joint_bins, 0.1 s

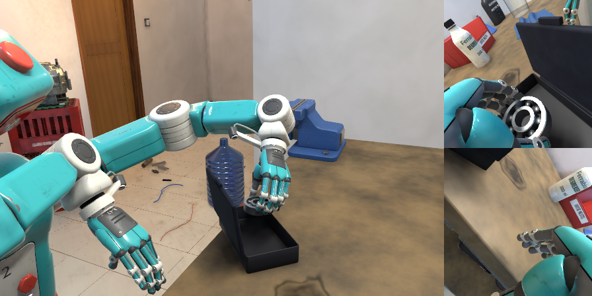R joints 119 8 -82 117 -103 102 -74, 296 51 44, 0 0 -100, 100 0 0, 63, tips 10 -8 81, 14 69 82, 3 70 83, -8 70 80, -19 69 68. L joints -50 121 60 58 152 -87 -48, 384 253 64, -25 -32 -91, -62 78 -11, 41, tips 10 -6 82, 14 -56 82, 2 -57 83, -8 -53 80, -18 -52 72. Torso joints 225. Camera 585 -243 347, -44 84 -33, 89 45 -4

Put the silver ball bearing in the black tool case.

128 128 128 128 128 128 128 255 128 128 128 128 128 128 128 128 128 128 128 128 128 128 128 126 129 129 130 129 127 126 106 128 128 128 128 128 128 128 128 128 128 128 128 128 128 128 128
